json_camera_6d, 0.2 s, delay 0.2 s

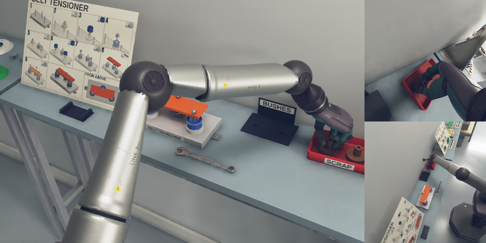R 376 50 1039, 6 76 64, 100 1 -9, 12, tips 14 32 125, 24 59 125, 6 59 126, -10 43 56, -22 42 51. Base. Camera 1641, -6 -77 -64
{"arm": {"position": [0.376, 0.050, 1.039], "rotation": [0.076, -0.644, 0.761, 0.996, 0.007, -0.094], "gripper": 0.012, "thumb": [0.014, 0.032, 0.125], "index": [0.024, 0.059, 0.125], "middle": [0.006, 0.059, 0.126], "ring": [-0.010, 0.043, 0.056], "little": [-0.022, 0.042, 0.051]}, "base": [0.000, 0.000, 0.000]}

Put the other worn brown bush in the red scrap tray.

{"arm": {"position": [0.376, 0.039, 1.030], "rotation": [0.076, -0.645, 0.761, 0.996, 0.006, -0.094], "gripper": 0.041, "thumb": [0.014, 0.018, 0.125], "index": [0.024, 0.074, 0.125], "middle": [0.006, 0.075, 0.125], "ring": [-0.010, 0.042, 0.060], "little": [-0.022, 0.041, 0.054]}, "base": [0.000, 0.000, 0.000]}
